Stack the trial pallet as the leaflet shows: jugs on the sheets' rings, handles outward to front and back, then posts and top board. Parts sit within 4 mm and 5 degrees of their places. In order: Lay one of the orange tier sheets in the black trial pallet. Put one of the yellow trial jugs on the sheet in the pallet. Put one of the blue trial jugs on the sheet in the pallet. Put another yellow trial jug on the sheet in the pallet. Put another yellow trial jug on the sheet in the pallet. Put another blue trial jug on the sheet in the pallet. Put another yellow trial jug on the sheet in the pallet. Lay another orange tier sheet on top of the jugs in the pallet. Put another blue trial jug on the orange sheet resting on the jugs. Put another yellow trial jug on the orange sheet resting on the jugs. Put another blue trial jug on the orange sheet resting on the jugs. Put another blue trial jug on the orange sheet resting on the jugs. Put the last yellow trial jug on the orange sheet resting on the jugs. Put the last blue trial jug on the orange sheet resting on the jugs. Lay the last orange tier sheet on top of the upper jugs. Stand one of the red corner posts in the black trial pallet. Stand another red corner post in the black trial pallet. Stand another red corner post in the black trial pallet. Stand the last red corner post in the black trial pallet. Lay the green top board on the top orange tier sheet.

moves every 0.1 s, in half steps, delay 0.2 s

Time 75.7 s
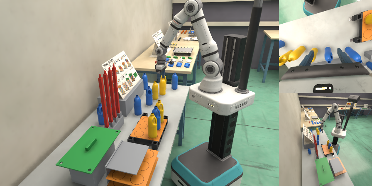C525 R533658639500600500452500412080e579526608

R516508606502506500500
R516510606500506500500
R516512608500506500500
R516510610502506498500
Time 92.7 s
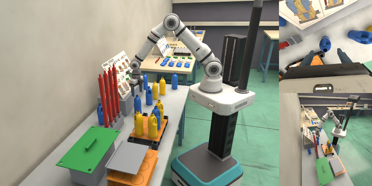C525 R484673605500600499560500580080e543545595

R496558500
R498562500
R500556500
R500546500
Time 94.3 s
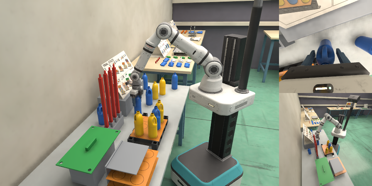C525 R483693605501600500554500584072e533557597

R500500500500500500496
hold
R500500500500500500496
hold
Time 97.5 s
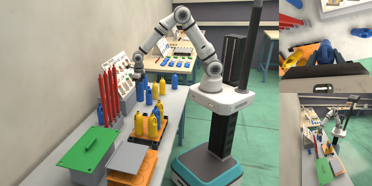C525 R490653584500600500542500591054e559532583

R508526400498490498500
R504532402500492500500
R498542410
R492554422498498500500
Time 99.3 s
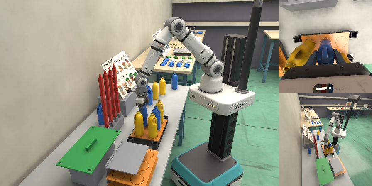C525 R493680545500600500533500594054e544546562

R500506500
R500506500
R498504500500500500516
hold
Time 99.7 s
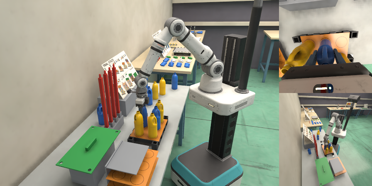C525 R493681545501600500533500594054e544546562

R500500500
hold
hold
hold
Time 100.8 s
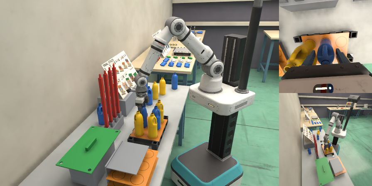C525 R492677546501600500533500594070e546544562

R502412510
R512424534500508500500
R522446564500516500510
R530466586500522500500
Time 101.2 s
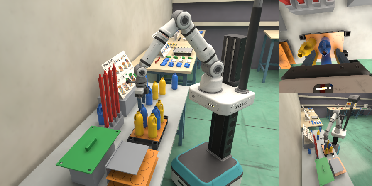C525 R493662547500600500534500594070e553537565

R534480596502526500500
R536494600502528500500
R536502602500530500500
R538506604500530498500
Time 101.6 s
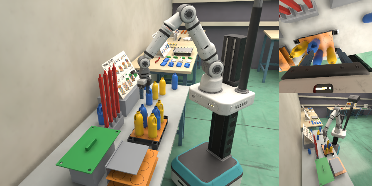C525 R499655565500600500549500587080e562530574

R538504604502528500500
R538506604502528500500
R538506602502528500500
R538506602500528498500
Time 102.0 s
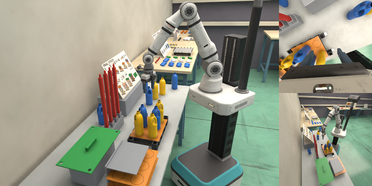C525 R507657589500600500568501573080e567527585

R536504602500528500500
R534504604502528500500
R532504604502528500500
R532506604502528498500
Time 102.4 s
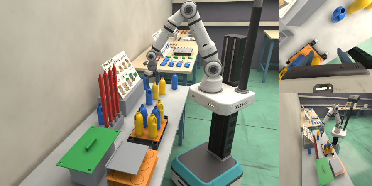C525 R514658607500600499580501560080e570526592

R534508602502528498500
R534508602502528500500
R534508602502528500500
R534510604500528500500
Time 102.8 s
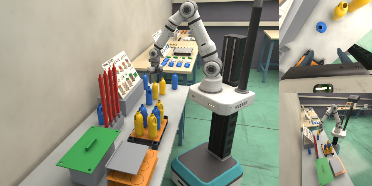C525 R522659631500600499592500540080e572527604

R532512604500528500500
R532512604502528498500
R534510604502530498500
R534510604502530500500
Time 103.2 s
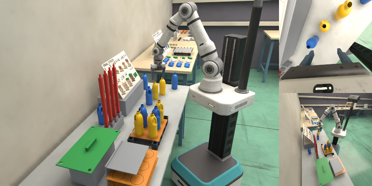C525 R528661650499600499597501523080e573529613

R534512602502528500500
R532518596502526500500
R528526590500524500500
R522530576500520500500
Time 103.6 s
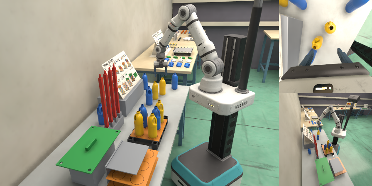C525 R535663671500600499600500503080e575534624

R516528560502514498500
R510522538
R506516522
R504508510
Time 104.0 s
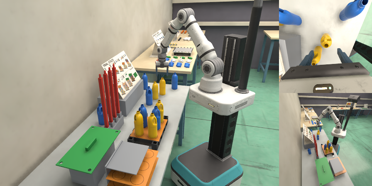C525 R539669686500600499599500490080e575540635

hold
hold
hold
R500504500500496500500
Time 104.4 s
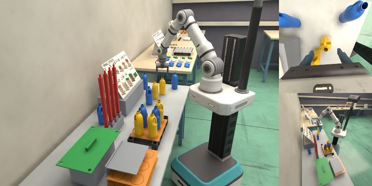C525 R540671688500600500599500490080e574542638

R502512502500492500500
R502522502500486500500
R502532502500484500500
R502544500500488500500
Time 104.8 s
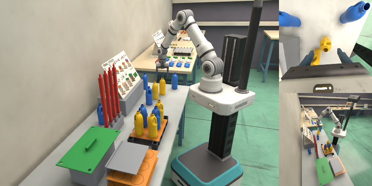C525 R540672688500600500600500494080e574542638

R502554500500494500500
R502560500
R500558500
R500550500
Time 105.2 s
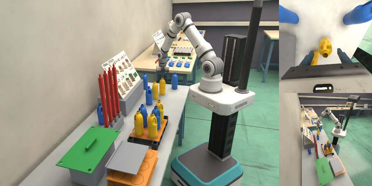C525 R540684688500600500600500501080e571549644

R500542500
R500530500
R500518500
hold
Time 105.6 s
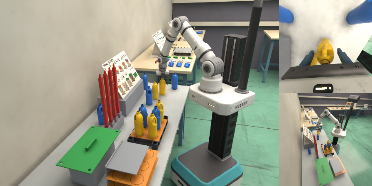C525 R540693688500600500600500501080e568555648

hold
R500500500500498500496
hold
hold
R500500500500500500496
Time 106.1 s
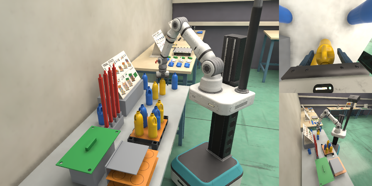C525 R540694688500600500600500502080e568556648

hold
R500500500500500500496
hold
R500498500500500500496
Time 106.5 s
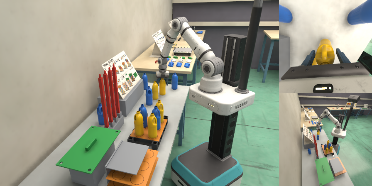C525 R540694688500600500600500502072e568556648

hold
R500500500500500500496
hold
R500500500500500500496
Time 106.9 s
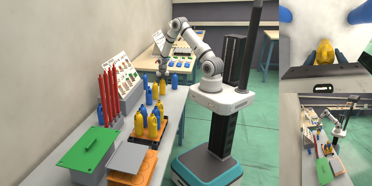C525 R540694688500600500600500502064e568556648

hold
R500500500500500502496
hold
hold
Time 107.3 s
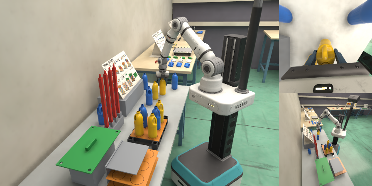C525 R540694688500600500600500502057e568556648

R500500500500500500496
hold
R500500500500500500506
hold
R500500500500500500506
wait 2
R500490500
R500478500
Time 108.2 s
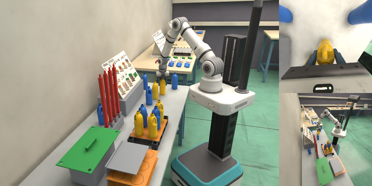C525 R540694688500600500600500502054e568556648

R500460498
R500446498
R498430500500498498500
R498418502500494498500
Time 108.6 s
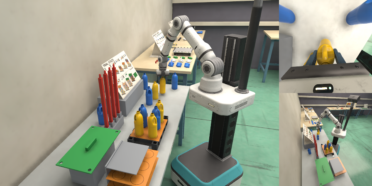C525 R540688688499600500600501502054e569553647

R498404502500486500500
R498396498500478500500
R496394488498474500500
R494396476498474500500
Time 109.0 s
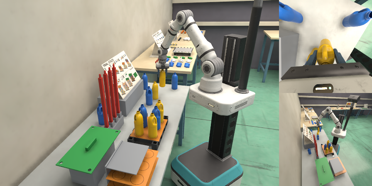C525 R540670688500600500600500509054e574543639

R488406460500474500500
R484420444500474500500
R476446428500474498500
R470470414498474500500
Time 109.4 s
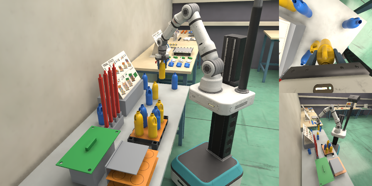C525 R538650682500600500596500528054e580532627

R466490402498474500500
R468498396498474500500
R468500394500474500500
R468500396500474500500
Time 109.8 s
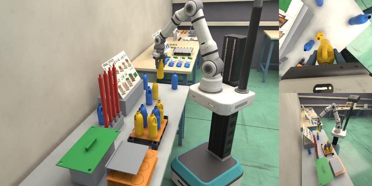C525 R532644664500600500589500545054e582526614

R466500396498474500500
R466500396498474500500
R466498396498474500500
R468498396498474502500
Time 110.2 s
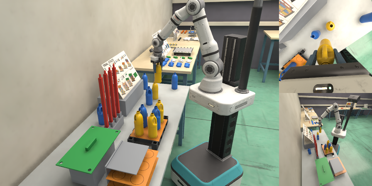C525 R526644642501600500579499561054e582523604

R466504398498474502500
R462510398500474500500
R462516398500474500500
R462520398498474500500
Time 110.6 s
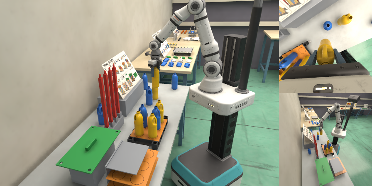C525 R518645618501600500564499577054e581522594

R464522398498474502500
R464522398498474500500
R466522398498474500500
R466524402498474500500
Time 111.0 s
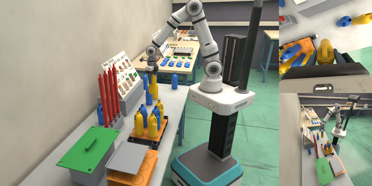C525 R512648599500600501551499586054e577523589

R468532404498476502500
R468540408498480502500
R470556418500488500500
R472570430
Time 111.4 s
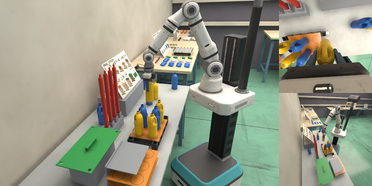C525 R506654579500600500535500594054e569526582

R478576450
R488574470498500502500
R496566488
R498556496
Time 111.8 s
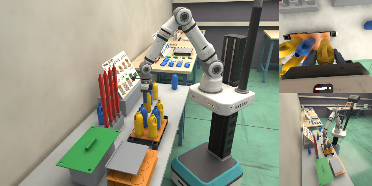C525 R501668566501600501531499595054e556534575

R498542500
R500528500
hold
hold
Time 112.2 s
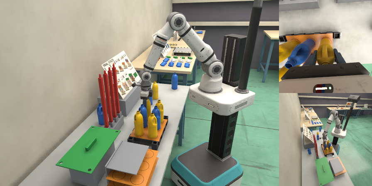C525 R500679565500600500531500595054e548540573

hold
R500500502
hold
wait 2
R498502502
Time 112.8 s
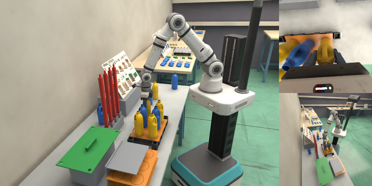C525 R500680565500600500531500595054e547541573

R498504502
R498506502
R500506502
R500506502
R500506502500500500517
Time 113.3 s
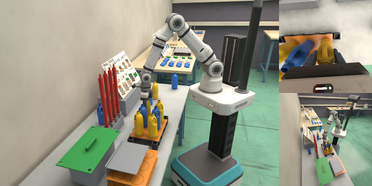C525 R500681566500600500531500595054e546542573

hold
hold
hold
hold
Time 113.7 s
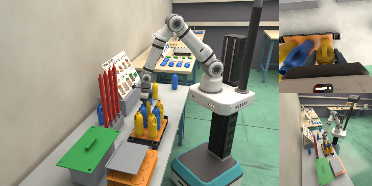C525 R500682566500600500531500595068e545542573

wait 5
R502498498
hold
hold
hold
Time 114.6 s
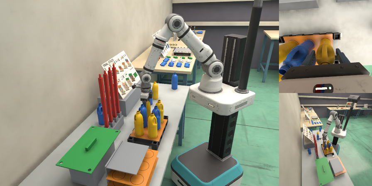C525 R500682566500600500531500595071e545542573

R500490500
R500476500
R500458500
R500442500
R500422500
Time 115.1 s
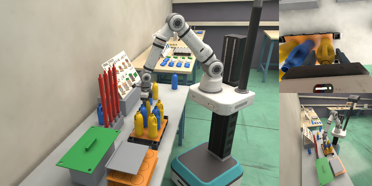C525 R500678566500600500531500595071e549539573

R498408500
R496406492502502500500
R492418478504504498500
R484446462512512498500
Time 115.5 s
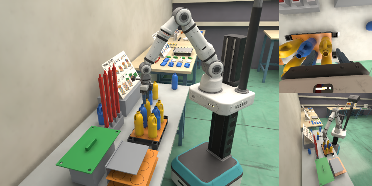C525 R500662566500600500531500595071e560531574

R478474452518520498496
R476496444524524500500
R476504442524526502496
R478506444524526506496
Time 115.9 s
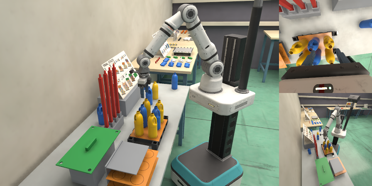C525 R497652559501600507539493592071e562530571

R476502448524526512500
R476500448524524516496
R478498448522524518500
R478496448520522522496
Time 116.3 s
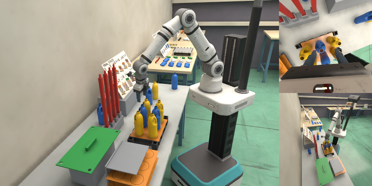C525 R492653547500597525555480581063e558535560

R476492446520522524500
R480492444518520526496
R482492442516518528500
R486492442512518530496
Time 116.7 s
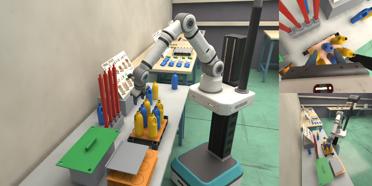C525 R486652535490590542573478565051e555542547

R486490442510518532500
R486490442510516534496
R488490442508514534500
R492498440506514534496
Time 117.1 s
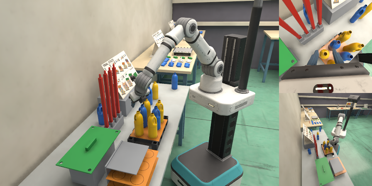C525 R483650523477583552584490553043e556547537

R494506438506514534500
R496516436506512536496
R500520436504510536500
R502520440502508536496
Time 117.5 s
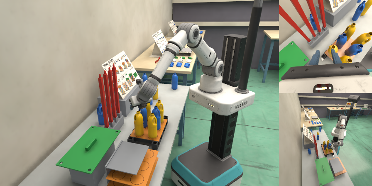C525 R481650512465574558589506545039e557551530

R504520440500508536500
R506522436500506538496
R510520434498504538500
R512518436496504536500
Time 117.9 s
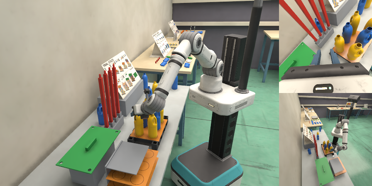C525 R482655497450560562587532539027e559563516

R514516438492502536500
R516518438492500536500
R518518438492498536500
R520518440490498536503
